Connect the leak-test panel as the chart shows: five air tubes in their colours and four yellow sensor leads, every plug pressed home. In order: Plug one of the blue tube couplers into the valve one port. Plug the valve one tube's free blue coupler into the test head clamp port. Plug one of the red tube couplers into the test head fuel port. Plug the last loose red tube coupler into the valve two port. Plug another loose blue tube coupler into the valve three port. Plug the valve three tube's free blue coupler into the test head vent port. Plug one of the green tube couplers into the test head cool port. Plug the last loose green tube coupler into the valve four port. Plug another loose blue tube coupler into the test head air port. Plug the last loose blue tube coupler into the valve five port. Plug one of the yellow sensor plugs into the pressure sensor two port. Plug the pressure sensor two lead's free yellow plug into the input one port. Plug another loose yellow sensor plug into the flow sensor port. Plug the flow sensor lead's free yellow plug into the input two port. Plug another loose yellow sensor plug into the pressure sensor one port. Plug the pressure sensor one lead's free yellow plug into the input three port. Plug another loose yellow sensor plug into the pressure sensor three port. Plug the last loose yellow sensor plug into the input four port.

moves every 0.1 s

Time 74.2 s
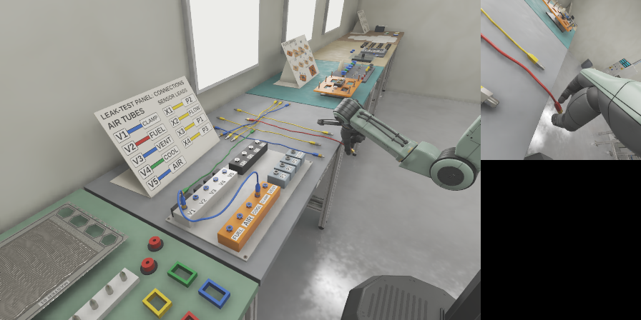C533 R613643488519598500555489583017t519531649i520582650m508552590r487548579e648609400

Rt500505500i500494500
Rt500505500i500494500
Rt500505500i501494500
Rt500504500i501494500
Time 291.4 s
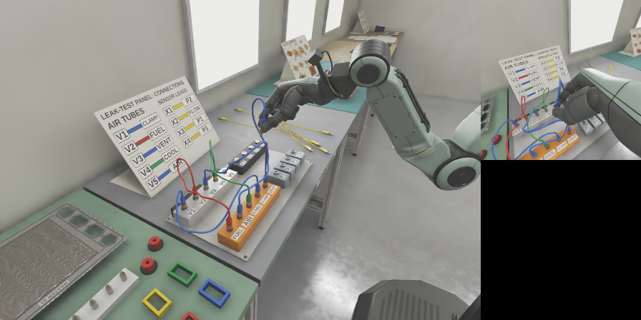C533 R514574404439577484477501597000t523546648i525571650m508554576r487552567e622592382

R470520538500500498500
R475529536500500495500
R481538532500500493500
R487544527499500493500t504525489i501473488
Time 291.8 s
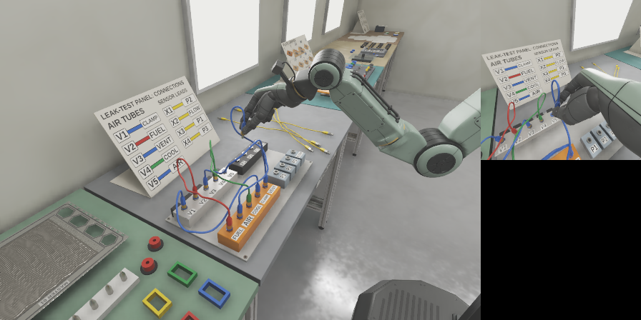C533 R503586421445582483476504597000t523546648i525571650m508554576r487552567e617588389

R491545523499500492500
R493544521499500492500
R495535516500501494500
R497523510500501496500
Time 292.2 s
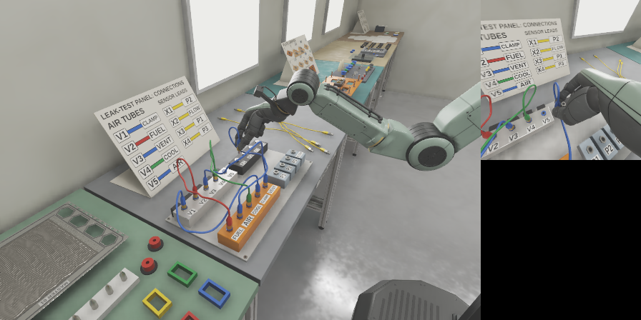C533 R500603430454587481476508597000t523546648i527571650m508554576r487552567e615586393

R499512504
R500505501
Rt505525490i499472487
hold
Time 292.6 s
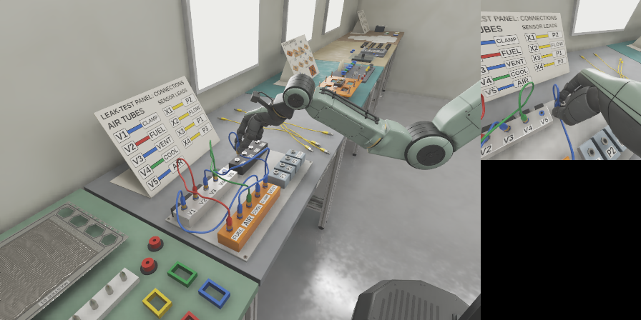C533 R500607431456588481477509597000t523546648i527571650m508554576r487552567e614586394

hold
Ri501473488
hold
hold
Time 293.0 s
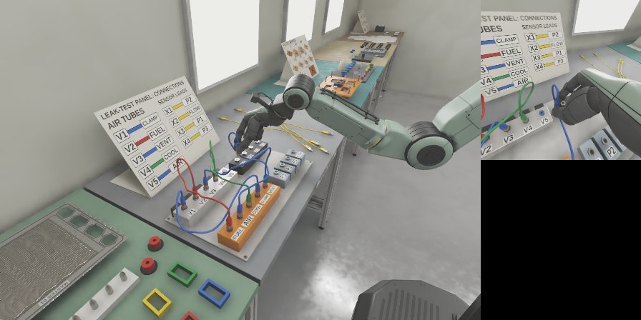C533 R500607431456588481477509597000t524546648i531570650m508554576r487552567e615586394

Ri496471486
hold
Rt501526489i496475489
hold
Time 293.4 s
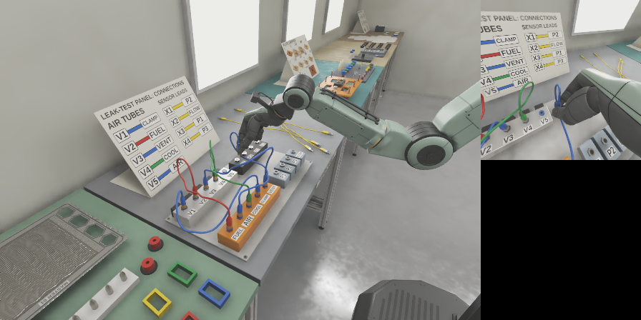C533 R500607431456588481477509597000t523545648i521571650m508554576r487552567e615586394

hold
hold
hold
hold
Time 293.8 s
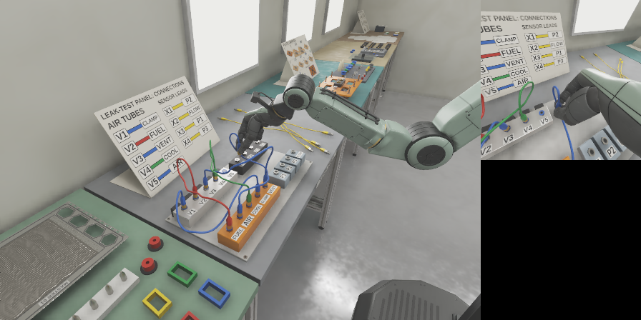C533 R500607431456588481477509597000t520546648i523571650m508554576r487552567e615586394

R486503495504500501500
R473508491508500502500
R472512491508500502500
R478515493507500502500
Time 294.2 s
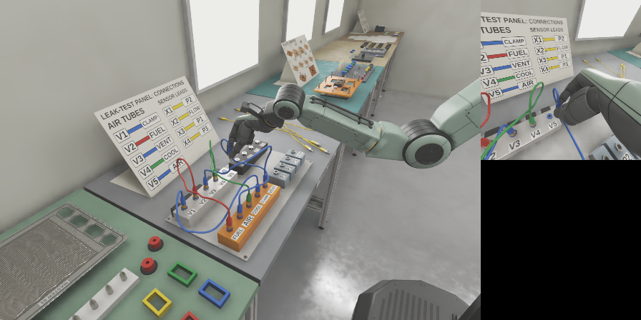C533 R491610429454588489477500597000t519546648i523571650m508554576r487552567e610583391

R487517496504500502500
R495517499
R499511500
hold
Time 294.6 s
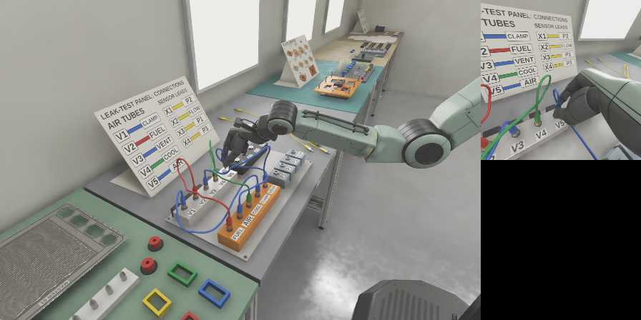C533 R487617428453588492477497597000t519546648i523571650m508554576r487552567e609583390

hold
hold
hold
hold
R500500500
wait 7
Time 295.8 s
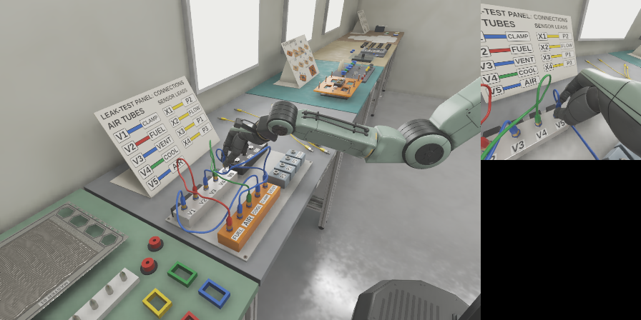C533 R487617428453588492477497597000t519546648i523571650m508554576r487552567e609583390

hold
hold
hold
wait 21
R499500499
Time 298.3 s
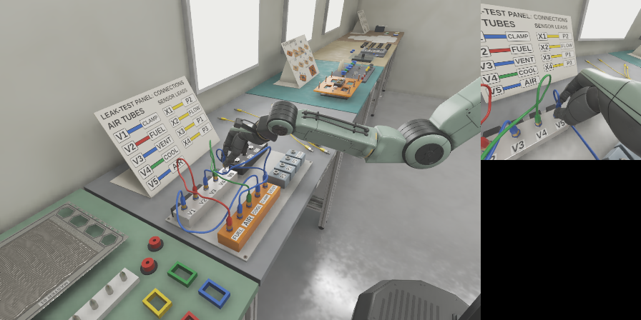C533 R487617428453588492477497597000t519546648i523571650m508554576r487552567e609583390

R498500498
hold
R499500499
hold
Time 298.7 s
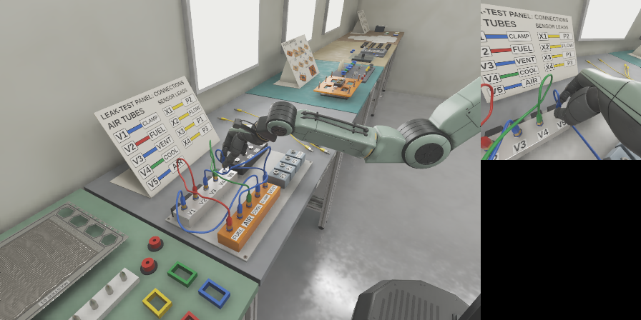C533 R487617428453588492477497597000t519546648i523571650m508554576r487552567e609582390

hold
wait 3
R500502500
R500504500
R500505500
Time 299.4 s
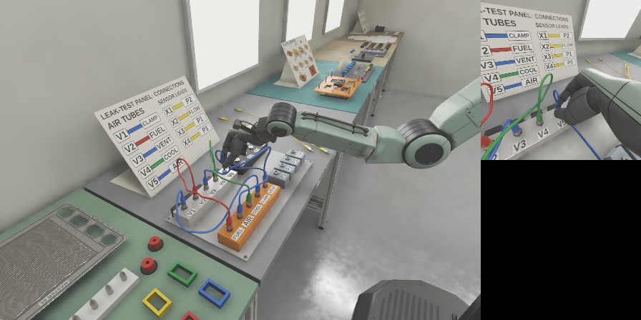C533 R487618428453588492477497597000t519546648i524571650m508554576r487552567e609582390

R500505500
R500505500
R500506500
R500507500
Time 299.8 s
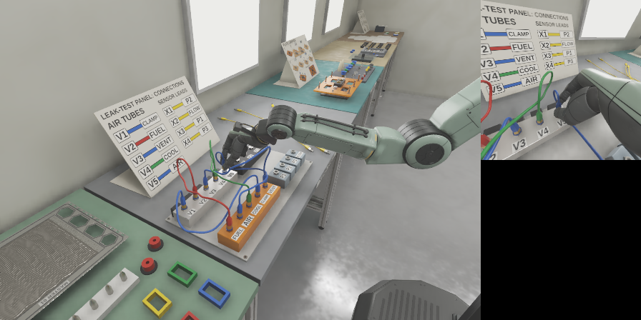C533 R487619427453588492477496597000t519546648i524571650m508554576r487552567e609583390

R500508500
R500507500
R500500500500500500500
hold
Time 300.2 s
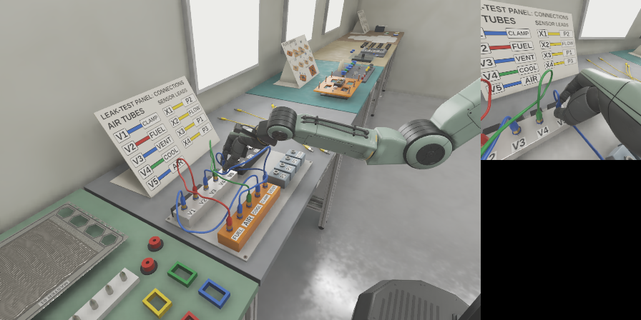C533 R487620427452588492477496597000t519546648i524571650m508554576r487552567e609583390

hold
hold
hold
hold
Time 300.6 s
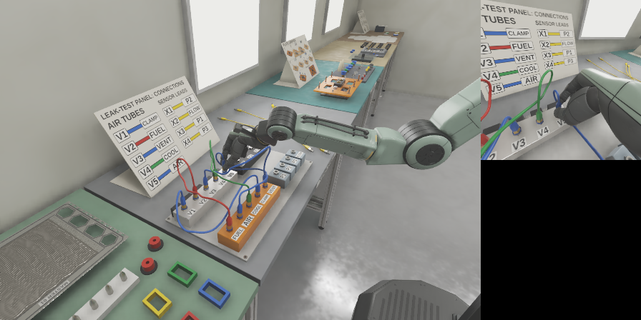C533 R487620427452588492477496597000t519546648i524571650m508554576r487552567e609583390

R499504500
R499507500
R500509500
R500512500
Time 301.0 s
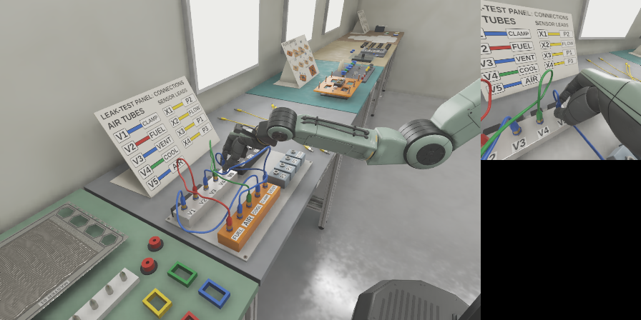C533 R487620427452587492477496597000t519546648i524571650m508554576r487552567e609583390

hold
R500511500
hold
hold
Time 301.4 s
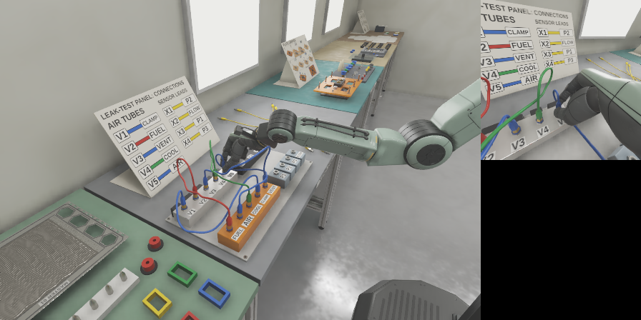C533 R487621428452587492477496597000t519546648i524571650m508554576r487552567e609583390

R500509499
hold
R499510500
hold
hold
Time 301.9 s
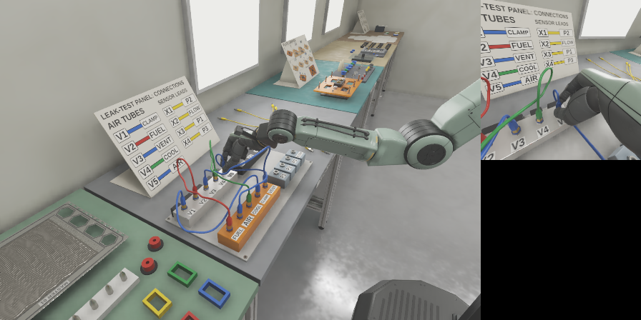C533 R487621428451587492477496597000t519546648i524571650m508554576r487552567e609583390

R500507500
R500504499
R499501499
R499498499
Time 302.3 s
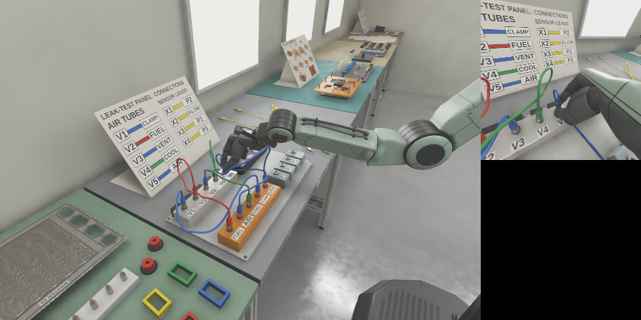C533 R487621428452588492477496597000t519546648i524571650m508554576r487552567e609583390

hold
hold
hold
Rt503522491i502476490m500500501r500500501
Rt502509496i500488495m500499506r500498505
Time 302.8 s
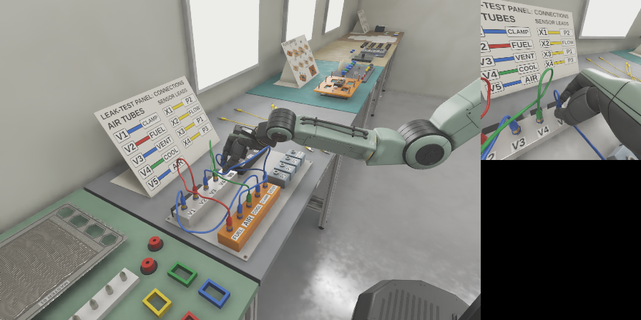C533 R486621427452588492477496597000t517546648i522572650m508554576r487552568e609583390

R500499500t502494500i499501499m500500508r500497509
Rt502489501i499506500m500499511r500499508
Rt503488501i499507500r500499507
Rt501492501i499506501m500499505r500499504
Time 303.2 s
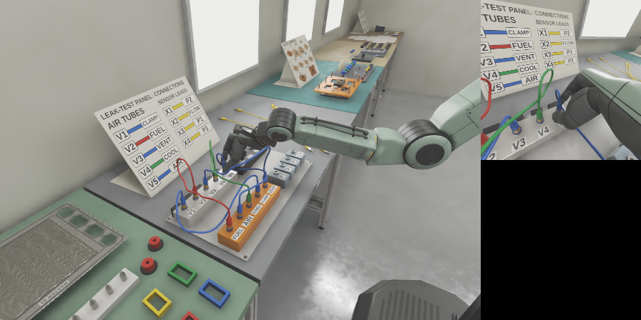C533 R487621427452588492477496597010t520535648i521576649m508553588r487549578e609583390

Rt500497500i499505501r500499503
Rm500500501
hold
hold
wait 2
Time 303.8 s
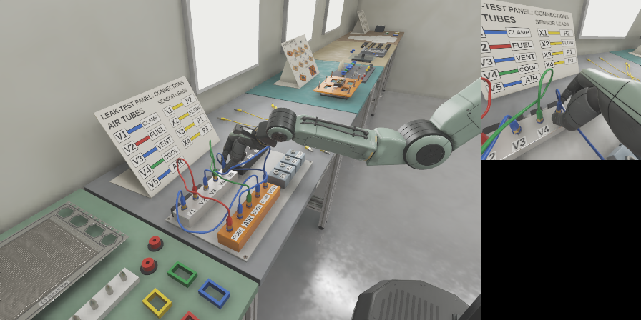C533 R487621427452588492477496597012t520534648i520578650m508552589r487548580e609583390

R502496501
R506487501
R511478502
R514471502i500499500
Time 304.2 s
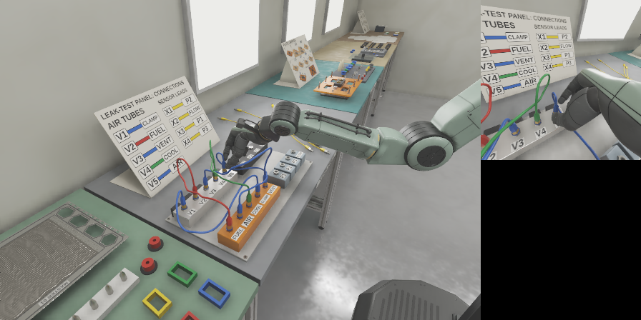C533 R489615428452588492477496597013t520534648i520580650m508553589r487548580e611584390

R517464503499502501500t500497501i500502500
R519457503498505503500i500501500
R520454503498506505500t500497500
R521453504497507505500
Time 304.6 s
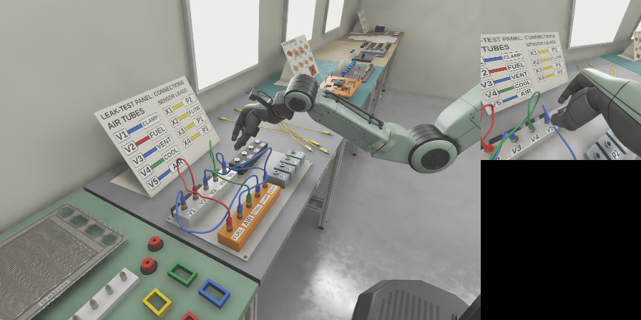C533 R497597429447585494483497599016t519531649i520581650m508553589r487548580e614586390

R521452504497507505500
R521452503498507505500
R524455505498508505500
R528459508498510506500
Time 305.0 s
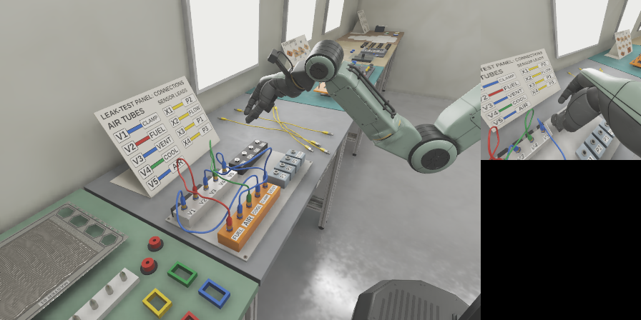C533 R507576431440580497495500600017t519531649i520581650m508553589r487548580e614586390

R535470511499511505500
R543483516500513504500
R547495519500514503500
R548505519500514502500
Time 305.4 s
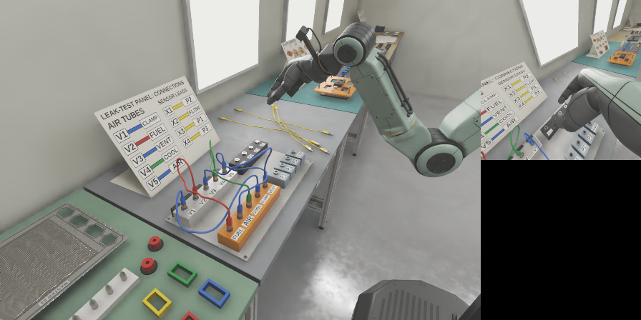C533 R525567437434575509513501599017t519531649i520581650m508553589r487548580e620590390

R547509520500513501500
R547510521500513501500
R547510521501514501500
R547510520501514502500
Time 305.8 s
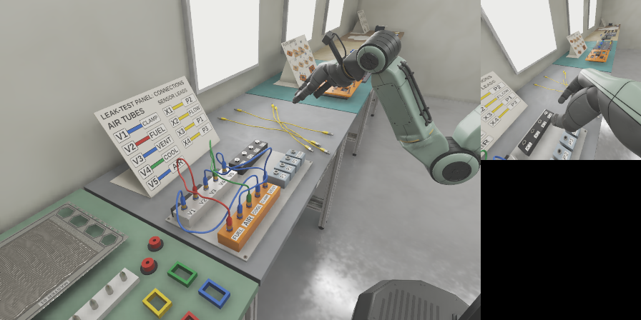C533 R546570446435573522533501594017t519531649i520581650m508553589r487548580e632596389

R546513520501513501500
R544519519500513499500
R538528515498511496500
R529537511497507493500
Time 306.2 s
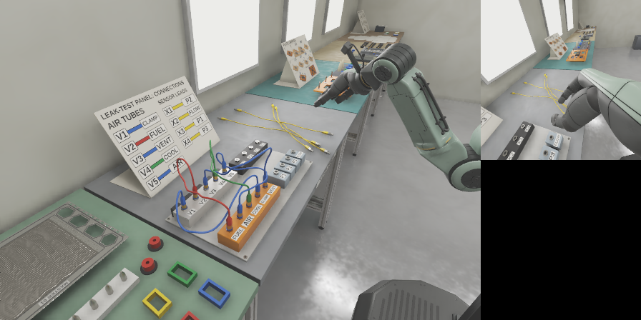C533 R564577453439573532548501588017t519531649i520581650m508553589r487548580e646600388

R521545508496504491500
R516548504495503490500
R513548505494504489500
R512546508493506489500
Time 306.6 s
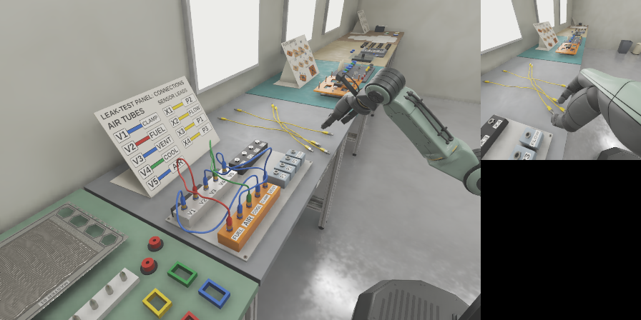C533 R574600456454584529554501584017t519531649i520581650m508553589r487548580e654602386

R512541512493510490500
R511534515494513490500
R509528517494515491500
R508525518494516492500
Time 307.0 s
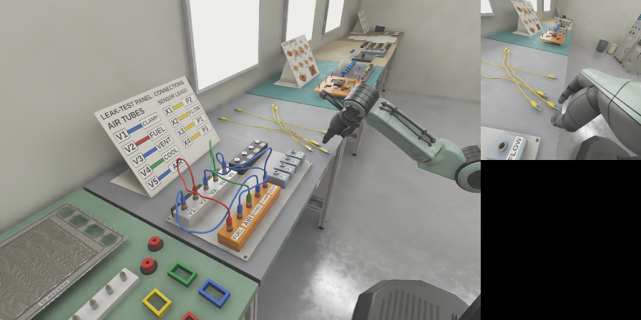C533 R579615462469591527566500575017t519531649i520581650m508553589r487548580e650601389

R508522517495515493500
R508520516495514494500
R506516513495512496500
R504511509496508497500
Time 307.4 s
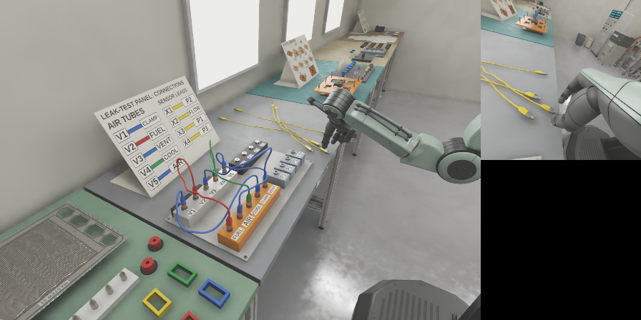C533 R584626469485596524583499556017t519531649i520581650m508553589r487548580e642598395

R503506505498504498500
hold
hold
hold
